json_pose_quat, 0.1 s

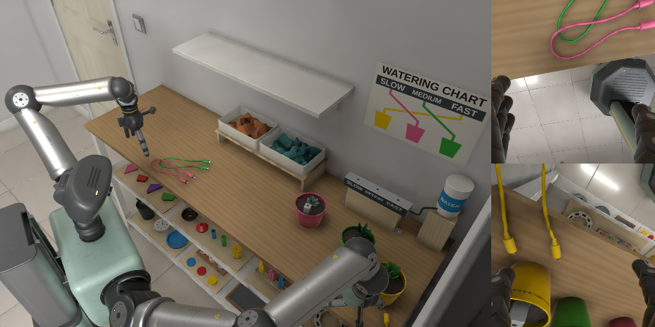R 594 -471 91, 16 18 -97, -74 67 0, 126, tips 0 -74 145, 23 102 129, 0 72 147, -23 102 129. L 327 453 168, 0 0 -100, 0 -100 0, 126, tips 0 76 145, 23 -74 147, 0 -74 147, -23 -74 147. Base. Camera 86 -764 1107, 38 63 -68, 85 -53 -3
{"right": {"position": [0.594, -0.471, 0.091], "rotation": [0.110, -0.405, 0.907, 0.048], "gripper": 0.126, "thumb": [0.000, -0.074, 0.145], "index": [0.023, 0.102, 0.129], "middle": [0.000, 0.072, 0.147], "ring": [-0.023, 0.102, 0.129]}, "left": {"position": [0.327, 0.453, 0.168], "rotation": [0.000, 1.000, 0.000, -0.001], "gripper": 0.126, "thumb": [0.000, 0.076, 0.145], "index": [0.023, -0.074, 0.147], "middle": [0.000, -0.074, 0.147], "ring": [-0.023, -0.074, 0.147]}, "base": [0.000, 0.000, 0.000]}

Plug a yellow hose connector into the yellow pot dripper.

{"right": {"position": [0.597, -0.471, 0.086], "rotation": [0.110, -0.401, 0.908, 0.047], "gripper": 0.113, "thumb": [0.000, -0.065, 0.145], "middle": [0.000, 0.063, 0.146]}, "left": {"position": [0.327, 0.454, 0.168], "rotation": [0.001, 1.000, 0.000, -0.001]}}
